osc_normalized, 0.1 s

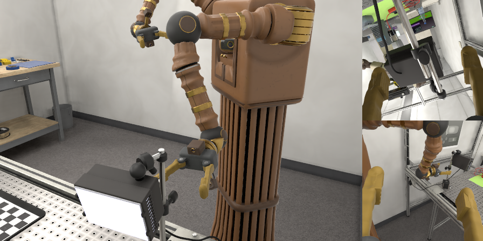R 383 -74 433, -17 98 -9, 97 15 -19, 100. L 453 498 187, 66 74 -13, -74 67 10, 99. Camera 589 1016 543, -24 -90 -36, -96 26 0

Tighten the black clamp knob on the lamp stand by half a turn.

[0.000, 0.000, 0.000, 0.000, 0.000, 0.000, -1.00, -0.054, -0.058, 0.056, -0.082, 0.077, -0.002, -0.99]
